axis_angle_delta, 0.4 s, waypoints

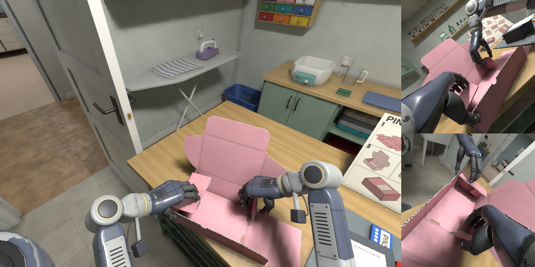R 448 -70 927, -2 0 -100, 22 97 -1, 37, tips 15 21 124, 21 73 125, 4 73 125, -12 74 122, -27 76 109. L 391 139 942, 32 -28 -90, -66 62 -43, 74, tips 15 -2 125, 21 -93 125, 4 -90 125, -13 -86 122, -27 -88 109. Base. Head 14 40. Camera 115 20 1489, 74 18 -65, 24 -97 0

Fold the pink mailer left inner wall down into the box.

right position: 0.1 0.1 -1.1; rotation: -0.10 -0.75 -0.65 0.3; gripper: 3.7; thumb: 0.0 -0.1 0.0; index: 0.0 0.0 0.1; middle: 0.0 -0.1 0.0; ring: 0.0 0.0 0.0; little: 0.0 0.0 0.0
left position: 0.0 0.0 -0.1; rotation: 0.84 0.38 -0.39 0.1; gripper: 7.4; thumb: 0.0 0.0 0.0; index: 0.0 0.2 0.1; middle: 0.0 0.0 0.0; ring: 0.0 0.0 0.0; little: 0.0 0.1 0.0
base: 0.0 0.0 0.0
